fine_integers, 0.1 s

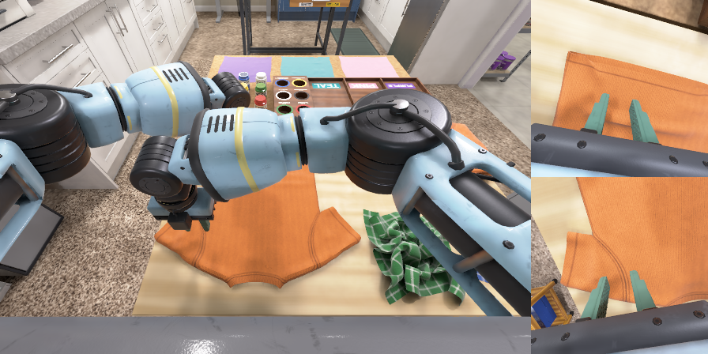R 406 155 818, 1 0 -100, 0 -100 0, 32. L 665 76 815, 26 0 -97, 0 -100 0, 32. Base. Head 0 53. Camera 199 -1 1272, 61 0 -80, 0 -100 0
40612,15546,81816,-31381,7,-81,3197,66486,7550,81482,31117,39,4092,3181,0,0,0,-2,9209

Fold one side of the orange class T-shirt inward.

40638,15555,81786,-31385,-8,-74,3197,66481,7588,81454,31112,27,4085,3181,229,1067,-1,-3,9212
